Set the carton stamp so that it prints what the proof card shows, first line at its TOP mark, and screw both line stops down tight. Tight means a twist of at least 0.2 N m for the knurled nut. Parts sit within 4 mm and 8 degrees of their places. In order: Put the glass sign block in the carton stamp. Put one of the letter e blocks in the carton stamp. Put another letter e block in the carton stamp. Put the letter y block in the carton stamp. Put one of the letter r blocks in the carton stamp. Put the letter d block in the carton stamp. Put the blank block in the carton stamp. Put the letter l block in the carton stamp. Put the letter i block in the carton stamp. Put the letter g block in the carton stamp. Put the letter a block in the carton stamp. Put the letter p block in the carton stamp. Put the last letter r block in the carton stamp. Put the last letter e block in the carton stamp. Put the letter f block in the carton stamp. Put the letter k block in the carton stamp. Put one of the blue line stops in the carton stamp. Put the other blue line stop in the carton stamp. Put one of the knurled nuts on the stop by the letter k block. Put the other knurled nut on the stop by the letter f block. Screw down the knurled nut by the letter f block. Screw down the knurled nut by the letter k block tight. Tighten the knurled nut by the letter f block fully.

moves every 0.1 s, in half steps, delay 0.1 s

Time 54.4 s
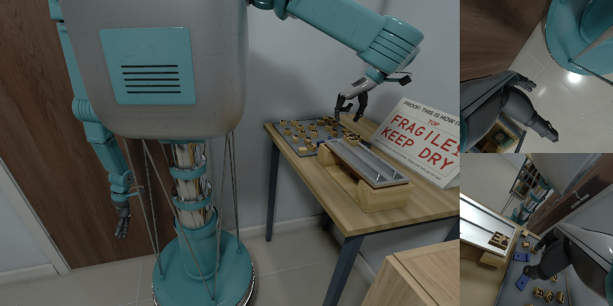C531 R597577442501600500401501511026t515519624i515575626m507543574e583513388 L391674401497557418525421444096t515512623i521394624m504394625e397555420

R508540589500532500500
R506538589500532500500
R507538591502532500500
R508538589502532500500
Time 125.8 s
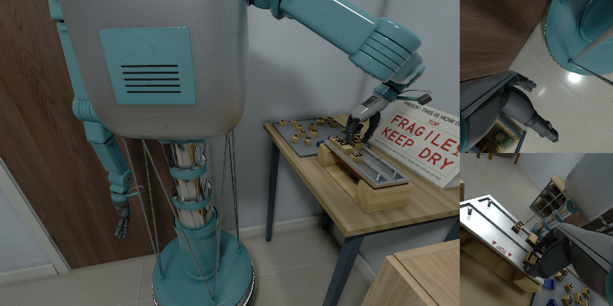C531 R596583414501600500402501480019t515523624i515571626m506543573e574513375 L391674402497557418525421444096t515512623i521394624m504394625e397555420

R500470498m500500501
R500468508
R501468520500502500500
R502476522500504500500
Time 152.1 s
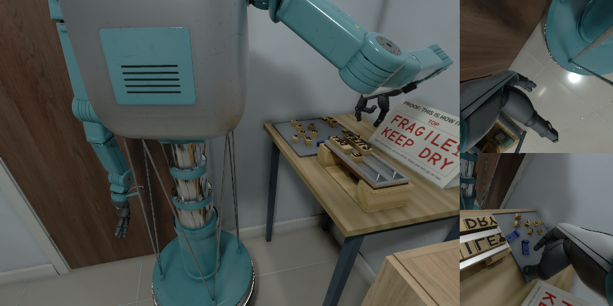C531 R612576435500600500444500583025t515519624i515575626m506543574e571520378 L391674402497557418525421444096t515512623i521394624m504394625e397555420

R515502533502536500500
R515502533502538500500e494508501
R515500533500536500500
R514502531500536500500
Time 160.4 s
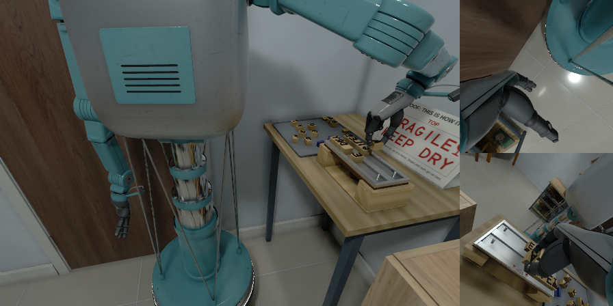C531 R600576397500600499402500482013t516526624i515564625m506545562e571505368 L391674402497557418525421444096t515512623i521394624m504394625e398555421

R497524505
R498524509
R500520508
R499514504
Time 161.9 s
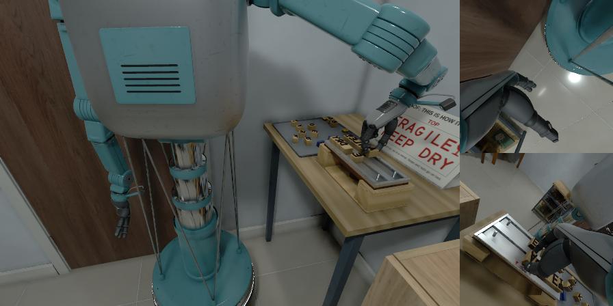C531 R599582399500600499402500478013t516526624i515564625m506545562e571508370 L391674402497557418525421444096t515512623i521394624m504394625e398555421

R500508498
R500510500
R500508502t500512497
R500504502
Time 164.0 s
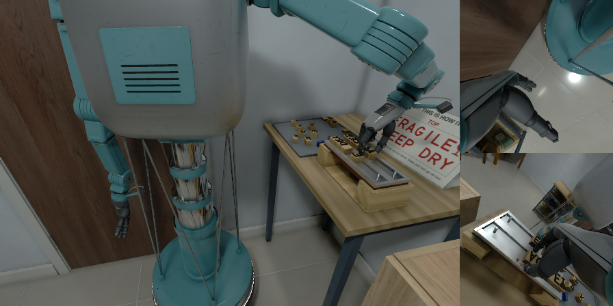C531 R599584399500600499403500478020t515523624i515571625m506544568e572509371 L391674402497557418525421444096t515512623i521394624m504394625e398555421

Rm500500502
Rm500500502
hold
R500496500m500500502
R500486500m500500502
R500478500m500500502
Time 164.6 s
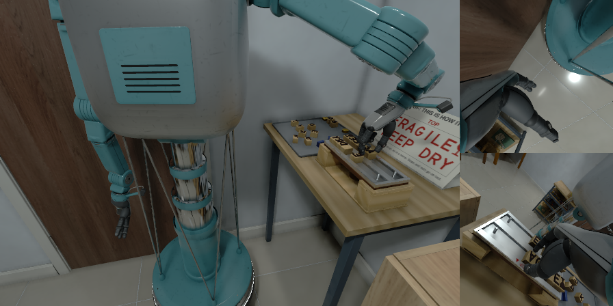C531 R599584399500600499403500478020t515522624i515571625m506544572e572509371 L391674402497557418525421444096t515512623i521394624m504394625e398555421

R500472500
R499468502500502500500
R496468507500508500500
R496476509500508500500
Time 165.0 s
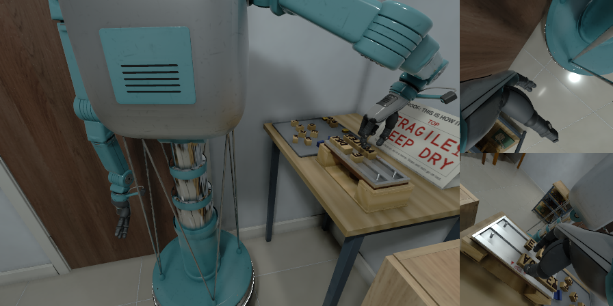C531 R599577400500600499402500479020t515522624i515571625m506543574e571506369 L391674402497557418525421444096t515512623i521394624m504394625e398555421

hold
hold
R500500500
hold
R494500510500508500500t500496500i500505500
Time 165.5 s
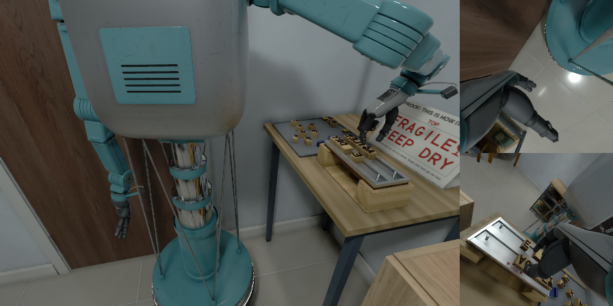C531 R598575401500600499402500482020t515522624i515571625m506543574e571506368 L391674402497557418525421444096t515512623i521394624m504394625e398555421

R488498524500522500500
R482498534500532500500t500496500
R480500536500536500500
R481500538500536500500
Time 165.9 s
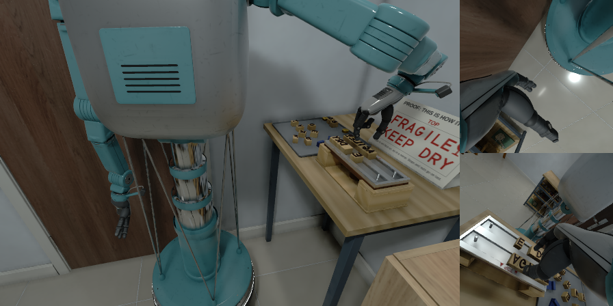C531 R596575405500600499400500495025t515519624i515575626m506544574e569508368 L391674402497557418525421444096t515512623i521394624m504394625e398555421

R481500540502536501500
R481502540502536501500
R480504536500536500500
R480502536500536500500
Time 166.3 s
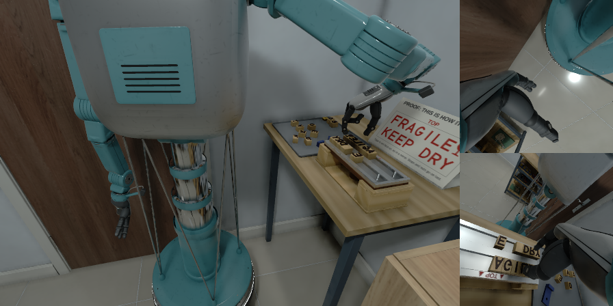C531 R592575413500600500402500522026t515518624i515576626m506544574e566512367 L391674402497557418525421444096t515512623i521394624m504394625e398555421

R480500536500536500500
R481500538502534500500
R480500536502534500500e469532500
R481498538500536500500e466540505
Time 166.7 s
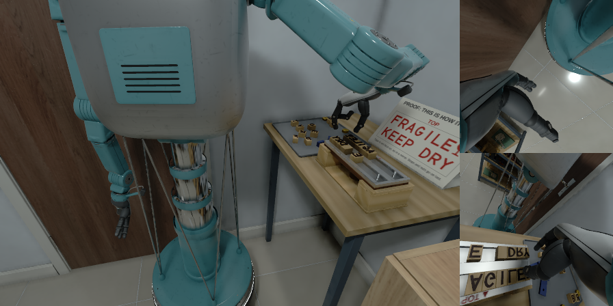C531 R588575421500600499412500547026t515518624i515576626m506544574e561516366 L391674402497557418525421444096t515512623i521394624m504394625e398555421

R481500538500536500500
R481502538502534500500
R481504538502534501500
R479504538500536502500
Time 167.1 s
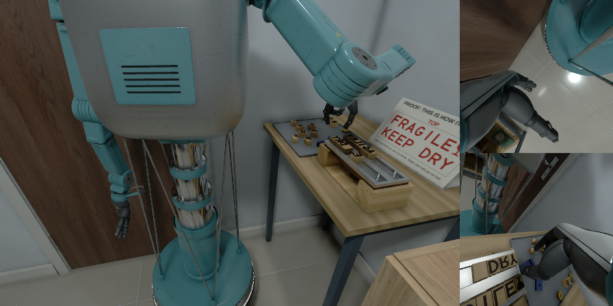C531 R584575429500600500427500568026t515518624i515576626m506544574e554523367 L391674402497557418525421444096t515512623i521394624m504394625e397555419

R479502538500536500500
R481508538500536498500
R483518537502534500500
R483530537502534500500
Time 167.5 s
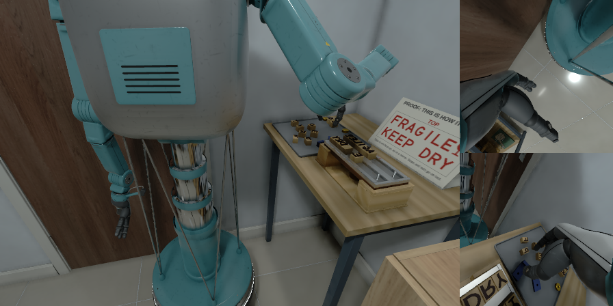C531 R579576438500600499447501585026t515518624i515576626m506544574e548528367 L391674402497557418525421444096t515512623i521394624m504394625e397555419

R483540537500536500500e466524511
R483544539500536500500
R481546538502534500500e469518508
R480546534502532500500e478508502
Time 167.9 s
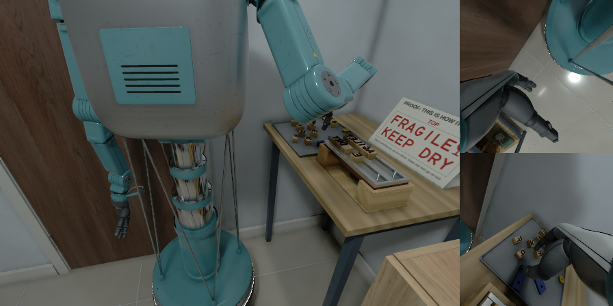C531 R576584446499600499471500596026t515518624i515576626m506544574e541534370 L391674402497557418525421444096t515512623i521394624m504394625e397555420

R482544527500530500500e484504500
R487540522500522500500e492502500
R491534513500512500500e505496497
R497524505500506498500e511492493
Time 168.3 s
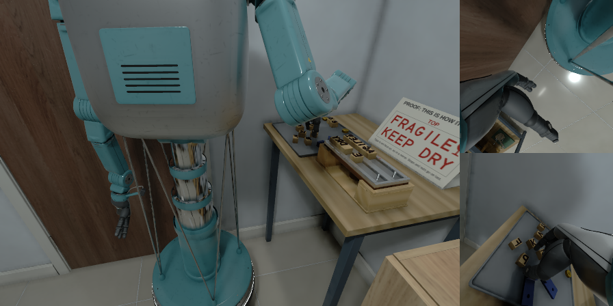C531 R572594452499600500492500600026t515518624i515576626m506544574e537535371 L391674402497557418525421444096t515512623i521394624m504394625e398555421

R500512500
hold
hold
R500506500
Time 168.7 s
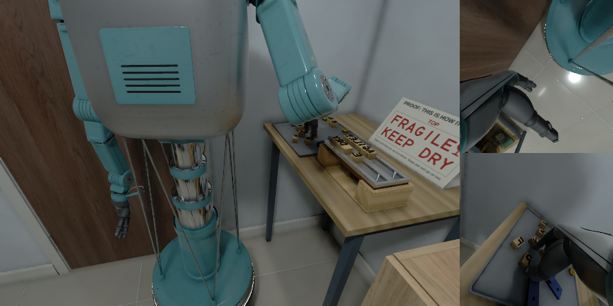C531 R572597453500600500495500600026t515518624i515576626m506544574e539534370 L391674402497557418525421444096t515512623i521394624m504394625e397555421

R500512500
R500518502
R500520502e511498501
R500520500
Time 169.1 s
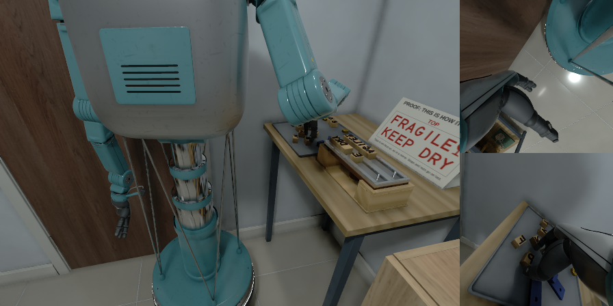C531 R572600453500600500495500600026t515518624i515576626m506544574e539535371 L391674402497557418525421444096t515512623i521394624m504394625e397555421

R500516500
R498510500
R500506500
R500502500
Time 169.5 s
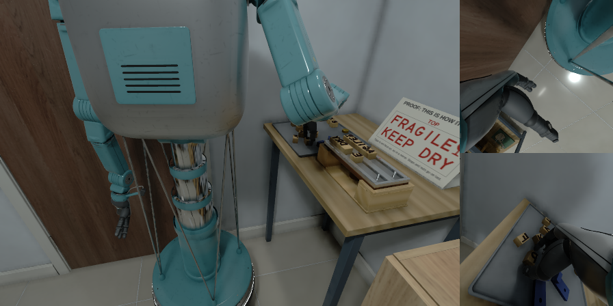C531 R572603453500600500495500600026t515518624i515576626m506544574e540535371 L391674402497557418525421444096t515512623i521394624m504394625e397555421

hold
R500500500
hold
Rt500504500i500497500
Rt500506500i500495500
Ri500495500
Rt500504500i500495500
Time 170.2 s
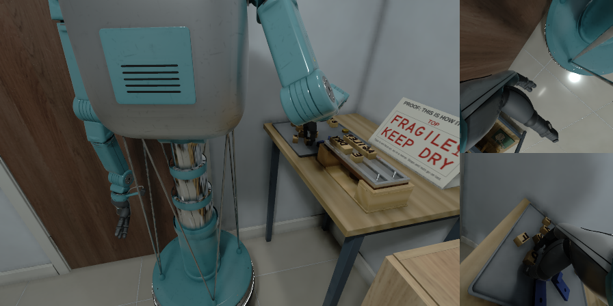C531 R572603453500600500495500600023t515521624i515574626m506544574e540535371 L391674402497557418525421444096t515512623i521394624m504394625e397555421

Rt500504500i500494500
Ri500494500
Rt500504500i500494500
Rt500501500
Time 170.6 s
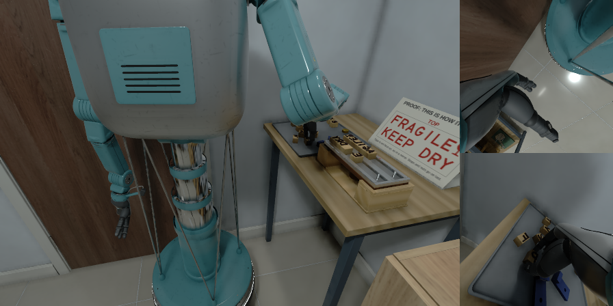C531 R572603453500600500495500600015t515526624i515567626m506544574e540535371 L391674402497557418525421444096t515512623i521394624m504394625e397555421

Rt500504499i501495498
Rt500509498i501491497m500500497
Rt501514496i502488496
Rm500500497
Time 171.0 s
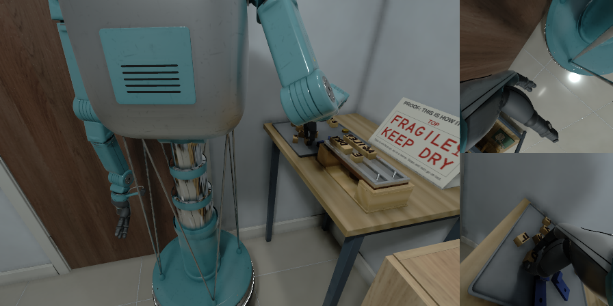C531 R572603453500600500494500600013t515526624i515565625m506544573e540535371 L391674402497557418525421444096t515512623i521394624m504394625e397555421

Rm500500497
Rt501512497i501488497m500500497
Rm500500497
R500496500m500500497
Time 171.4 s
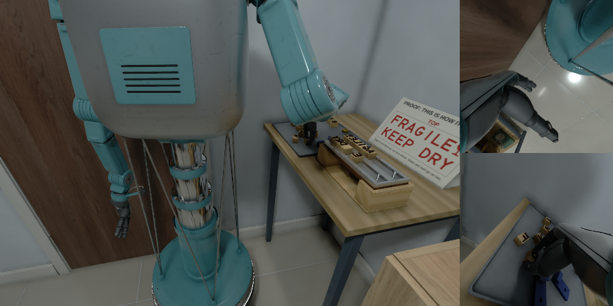C531 R572603453500600500494500600012t515527624i515565625m507544569e540535371 L391674402497557418525421444096t515512623i521394624m504394625e397555421

R498476500
R500454498m500500497
R503436487500510500500
R508426473500520502500m500500497
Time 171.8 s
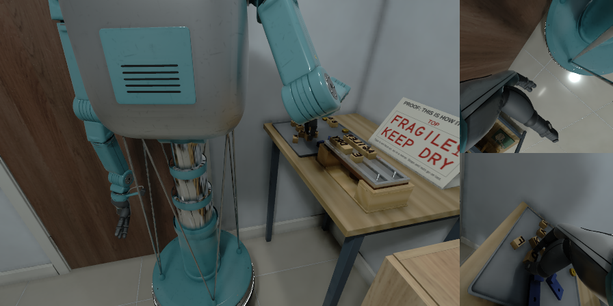C531 R572596453500600500495500600012t515527624i515565625m507544566e540533370 L391674402497557418525421444096t515512623i521394624m504394625e397555421

R509434463500528502500
R510446458500534500500
R513450453500536500500m500501499
R514452451500536500500e443484480
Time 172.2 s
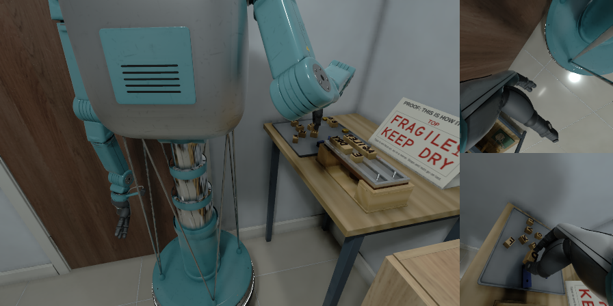C531 R574583445500600500517500599012t515527624i515565625m507544563e533528363 L391674402497557418525421444096t515512623i521394624m504394625e397555421

R514464451500538500500
R515478453500538500500e455480485
R515488453500536500500e468470479
R515494455500536500500e471470483 Le500500502
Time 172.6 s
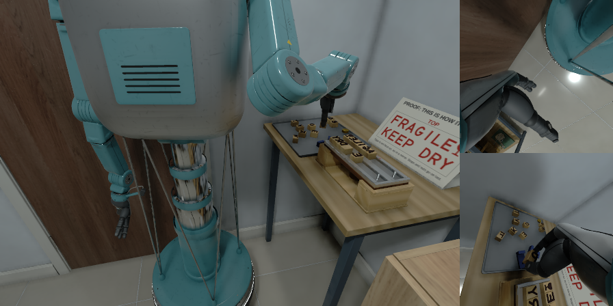C531 R577576434499600500543500590013t515527624i515565625m507545563e522524359 L391674402497557418525421444096t515512623i521394624m504394625e397555420

R515498455500536500500e470474487
R513498455498536500500e470476489
R513498453498538500500e471480491
R513498455500538498500e471482493
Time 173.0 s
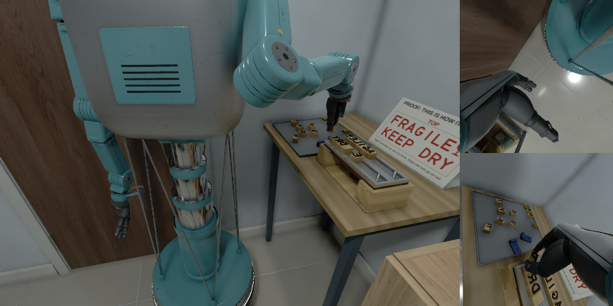C531 R580575424499600500566501575013t515527624i515565625m507545563e516518355 L391674402497557418525421444096t515512623i521394624m504394625e397555421

R513500453500536498500e472484495 Le499500496
R513500453500536500500e475486498
R515502453498536500500e477488500
R513502453498536500500e480492501 Le500500500
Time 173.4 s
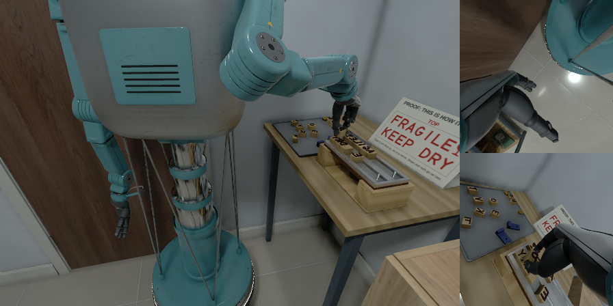C531 R583575414499600500584501554013t515527624i515565625m507545563e510514354 L391674401497557418525421444096t515512623i521394624m504394625e397555420

R513502453498538500500e482492501
R515500453500536498500e487492499 Le497500486
R514500457500532498500e493492498
R511504464500528500500e497494497 Le496500485
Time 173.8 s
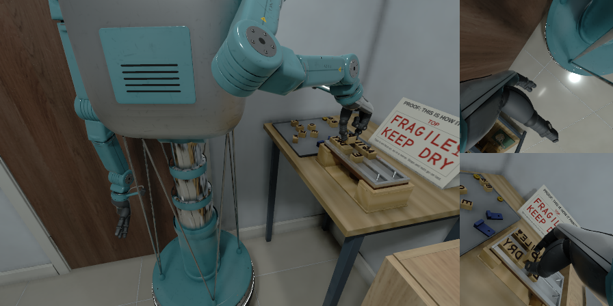C531 R586575404499600500595501530013t515527624i515565625m507545563e507512354 L391674402497557418525421444096t515512623i521394624m504394625e398555422

R509510477500520500500e502498500
R506520490498510500500
R501516498
hold
